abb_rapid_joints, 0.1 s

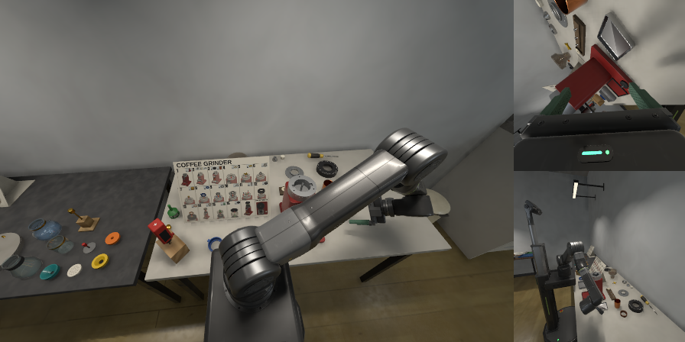R joints 71 72 55 37 100 -27, 301 -439 134, 36 78 -52, -63 -21 -75, 110. Torso joints 535. Base. Camera -90 -10 816, 69 -6 -72, -8 -100 0
MoveAbsJ [70.5,71.7,54.8,37.3,100.5,-26.7], vmax, fine, tool0;
g_MoveTo 109.8;
Set_torso [534.6];
Set_base [0.0,0.0,0.0];

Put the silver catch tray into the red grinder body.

MoveAbsJ [69.1,73.8,51.1,35.7,101.7,-17.3], vmax, fine, tool0;
Set_base [-0.1,-0.1,0.0];
